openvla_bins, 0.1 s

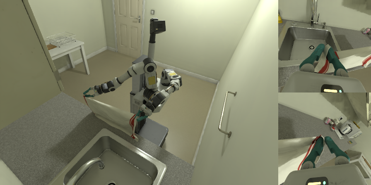R -385 14 1012, -93 32 -17, -30 -95 -12, 1. L -9 159 856, -72 62 -31, -67 -51 54, 2. Camera 1837, 3 -76 -65

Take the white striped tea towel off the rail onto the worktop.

122 139 126 129 131 127 0 126 134 132 129 132 131 0
